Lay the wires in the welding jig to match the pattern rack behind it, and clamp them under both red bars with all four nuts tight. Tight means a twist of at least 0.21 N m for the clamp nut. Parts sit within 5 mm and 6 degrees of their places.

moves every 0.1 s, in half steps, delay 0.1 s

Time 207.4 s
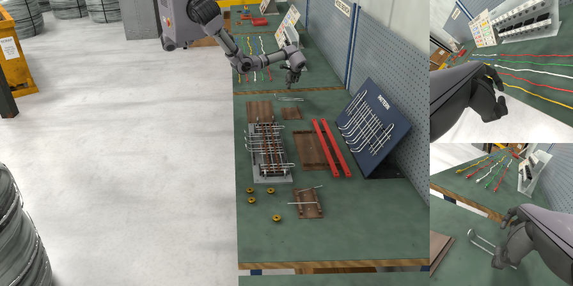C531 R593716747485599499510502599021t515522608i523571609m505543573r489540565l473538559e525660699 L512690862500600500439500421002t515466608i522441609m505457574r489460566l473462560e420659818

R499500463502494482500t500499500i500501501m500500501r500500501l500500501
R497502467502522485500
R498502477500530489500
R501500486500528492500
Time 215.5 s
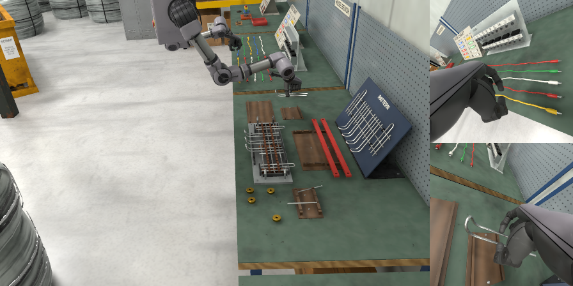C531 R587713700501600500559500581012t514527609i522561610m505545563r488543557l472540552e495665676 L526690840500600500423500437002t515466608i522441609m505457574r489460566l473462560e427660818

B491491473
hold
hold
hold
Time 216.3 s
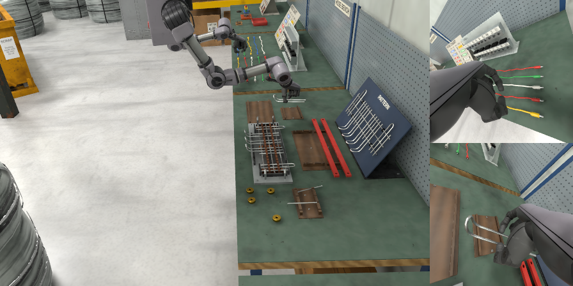C531 R584713691500600500562500578012t514527609i522561610m505545563r488543557l472540552e491665671 L530690833500600500420500441002t515466608i522441609m505457574r489460566l473462560e430659816

R480500458500494500500t503512495i499490495r500500499l500500499
R470500432500492500500
R464500414500488500500
R456500396500486500500
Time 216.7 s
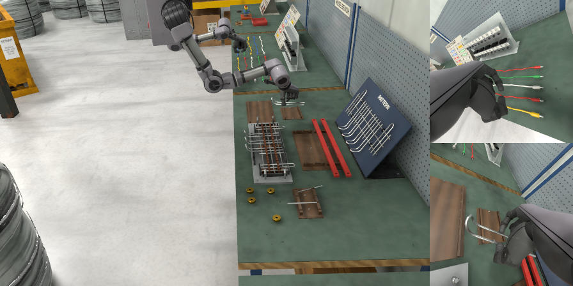C531 R579712678501600500558500582012t515527609i522561610m505545563r488543556l472540551e486668660 L530690833500600500420500441002t515466608i522441609m505457574r489460566l473462560e430659816

R450502388501486501500
R448502385501486501500
R449500386501484501500
R451500385500484503500
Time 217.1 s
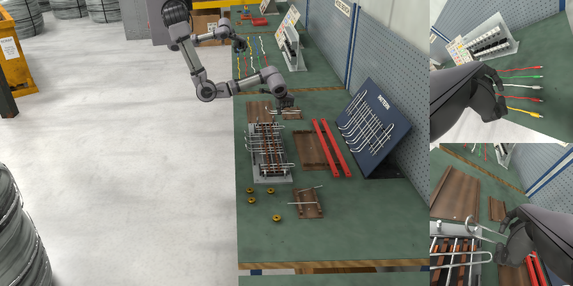C531 R568713654501600500549500587012t515527609i522561610m505545563r488543556l472540551e478667635 L530690833500600500420500441002t515466608i522441609m505457574r489460566l473462560e430659816

R449500383500484503500
R449500386500486500500
R448500382500486500500
R451500385501486501500
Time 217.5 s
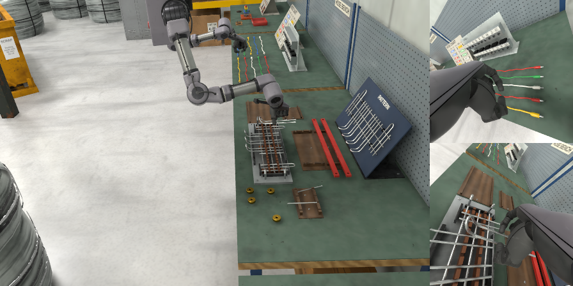C531 R557713629500600499538500592012t515527609i522561610m505545563r488543556l472540551e470657610 L530690833500600500420500441002t515466608i522441609m505457574r489460566l473462560e430659816

R450500388501484501500
R449500386500486500500
R449502386500486500500
R450504388501486501500
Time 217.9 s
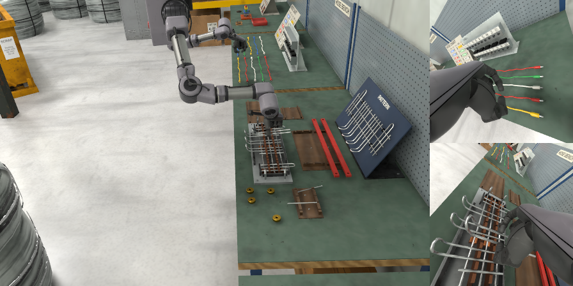C531 R547713605501600500528500596012t515526609i522561610m505545563r488543556l472540551e466643593 L530690833500600500420500441002t515466608i522441609m505457574r489460566l473462560e430659816

R456510399501486501500
R469534428500490500500
R483558461
R492566488499498501500
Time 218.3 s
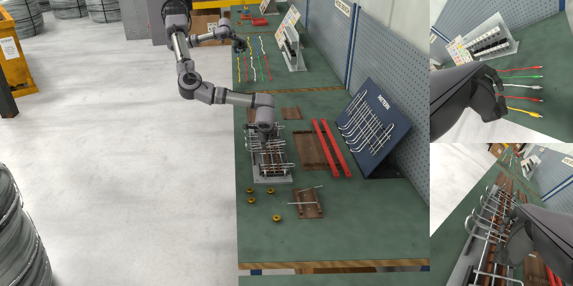C531 R540720588501600501521499598012t515526609i522561610m505545563r488543556l472540551e469641592 L530690833500600500420500441002t515466608i522441609m505457574r489460566l473462560e430659816

R499554499
R501532501
hold
hold
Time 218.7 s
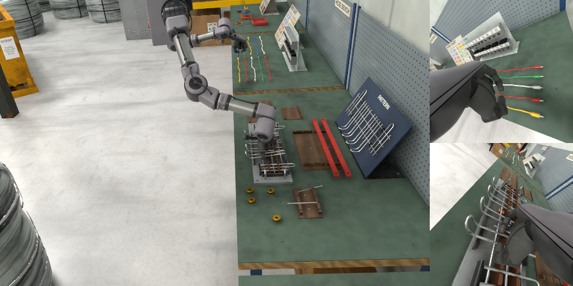C531 R539727588500600500521500598012t515526609i522561610m505545563r488543556l472540551e473645597 L530690833500600500420500441002t515466608i522441609m505457574r489460566l473462560e430659816

hold
hold
hold
R501500501
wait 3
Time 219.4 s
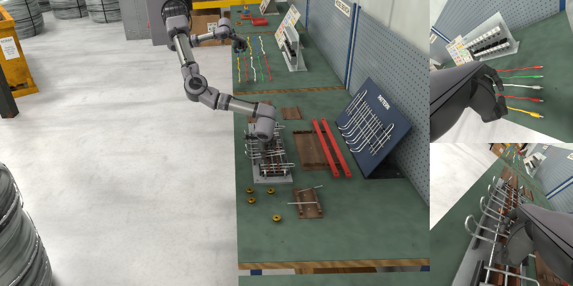C531 R540727588500600500521500598012t515526609i522561610m505545563r488543556l472540551e473646597 L530690833500600500420500441002t515466608i522441609m505457574r489460566l473462560e430659816

R501500501500500503500
R501502501498498510500
R503506503498498515500
R503508503496498520500
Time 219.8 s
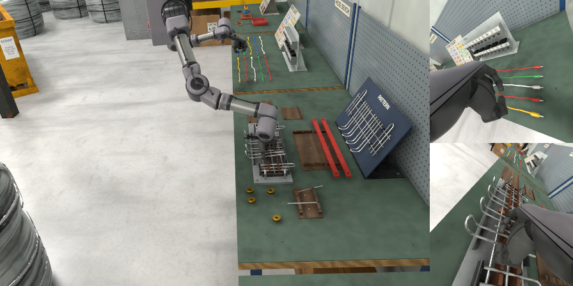C531 R540728589494600499520502598012t515526609i522561610m505545563r488543556l472540551e477647599 L530690833500600500420500441002t515466608i522441609m505457574r489460566l473462560e430659816

R501508501495498518500
R501508501
R501510501498500504500
R500512500t504512495
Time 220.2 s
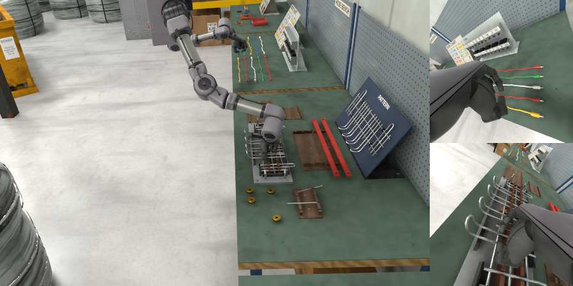C531 R539730589486599497519506598012t515526609i522561610m505545563r488543556l472540551e483648604 L530690833500600500420500441002t515466608i522441609m505457574r489460566l473462560e430659816

R500508500499500501500
R500504500t503511495i499491495
Rt501505498i500496498
Rt499500500i500500501
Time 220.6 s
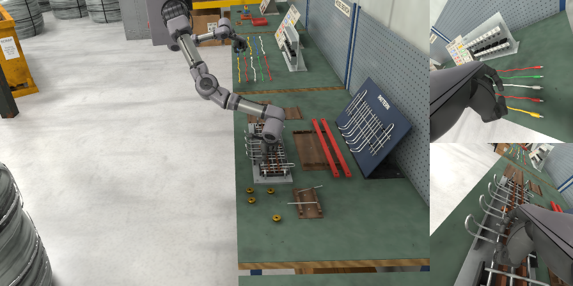C531 R540730589485599497519506598012t515526609i522561610m505545563r488543556l472540551e484648605 L530690833500600500420500441002t515466608i522441609m505457574r489460566l473462560e430659816

Rt500499500i500501500
hold
Rt500498500i500502500
Rt500497500i500503500
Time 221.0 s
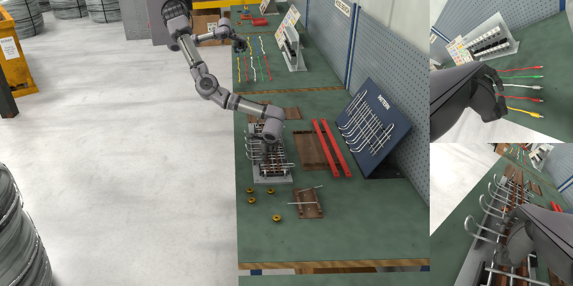C531 R540731589485599496519506598013t515525609i522562610m505545563r488543556l472540551e484648605 L530690833500600500420500441002t515466608i522441609m505457574r489460566l473462560e430659816

Rt500495500i501508500m500500502r500499502l500499501
Rt500497499i501508499m500499506r500499505l500499504
Rt500500499i501508499m500498507r500497506l501497505
Rt500502500m500499507r500498506l501498506
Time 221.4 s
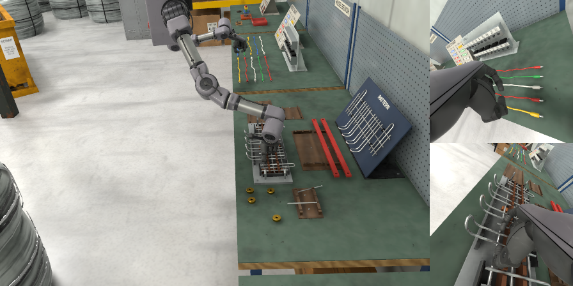C531 R540731589485599496519506598020t515521608i523569609m505543568r488541560l473539554e484648605 L530690833500600500420500441002t515466608i522441609m505457574r489460566l473462560e430659816

Rm500500505r500499505l500499505
Ri500502501m500501504r500500504
hold
Ri500501502
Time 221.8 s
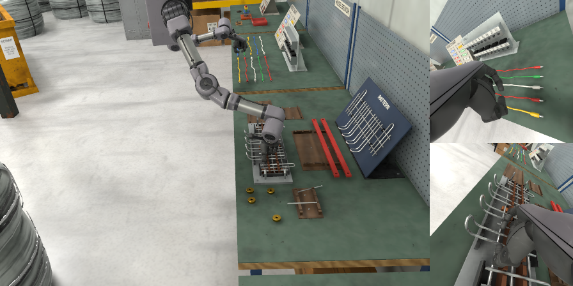C531 R540731589485599496519506598019t515523609i523571608m505544574r489540566l473538559e484648605 L530690833500600500420500441002t515466608i522441609m505457574r489460566l473462560e430659816

hold
R500494500i500500502
R500484500
R500468500i500499500
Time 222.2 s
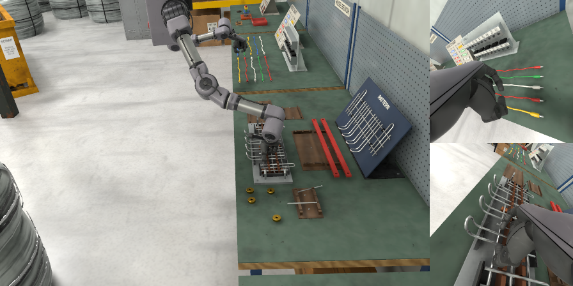C531 R540729589485599496519506598019t515523609i523571611m505544574r489540566l473538559e483648604 L530690833500600500420500441002t515466608i522441609m505457574r489460566l473462560e430659816

R500452500
R499444499t500503499i499495499
R499442499t500504499i499494499
R500458500t500504500
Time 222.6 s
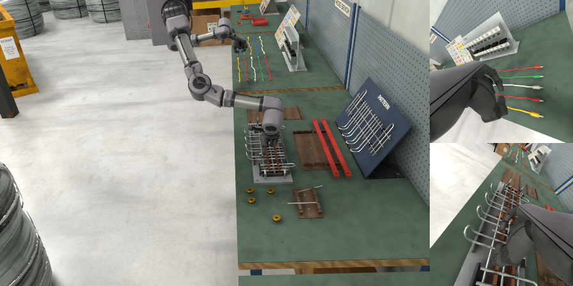C531 R539718589485599496519507598015t515525608i523567610m505544574r489540566l473538559e476644597 L530690833500600500420500441002t515466608i522441609m505457574r489460566l473462560e430659816

Ri499495500
Ri499495500
Rt500501500
R500500500t500502500i500498500
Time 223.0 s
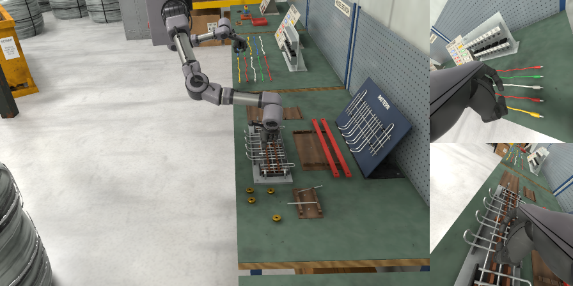C531 R540716589485599496519507598010t515528609i522561610m505544574r489540566l473538559e475643595 L530690833500600500420500441002t515466608i522441609m505457574r489460566l473462560e430659816

Rt500504500
Rt500500499i500499500 B498496503
Rt501503498i500496498m500500499r500500499 B495489507
Rt500502500i500501500m500500501r500500501 B492480513
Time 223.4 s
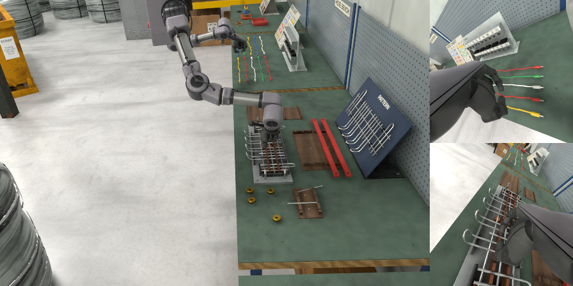C531 R540716588485599496518506598007t515530608i522559609m505544574r489540566l473538559e475643594 L528689833500600500420500440002t515466608i522441609m505457574r489460566l473462560e428659814

Rt500503499i500499499m500499500r500500499 B488471518
Rt500501501i500502501m500500501r500500501 B484463523
B481456528
B479450532
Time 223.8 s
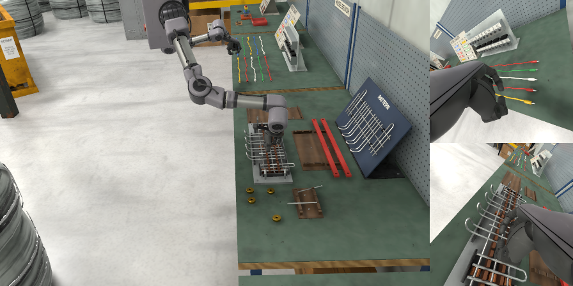C531 R543716579485599495511507599005t516532608i522560609m505543574r489540566l473538559e479643581 L516690822500600500424500435002t515466608i522441609m505457574r489460566l473462560e417659798

B477443535
B476439538
B475437539
B474435541
